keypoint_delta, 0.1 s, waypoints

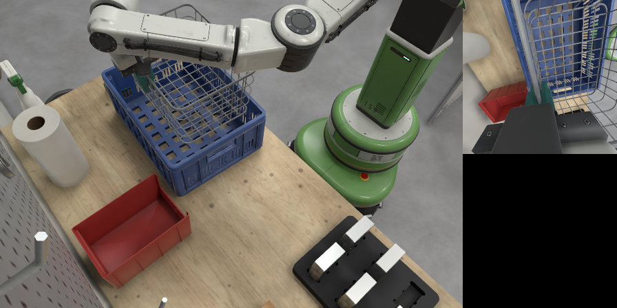R -195 662 613, 7 100 5, 81 -8 58, 8. Camera 971, 0 84 53, 100 0 0

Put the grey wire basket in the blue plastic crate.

R481550539505499505491501498
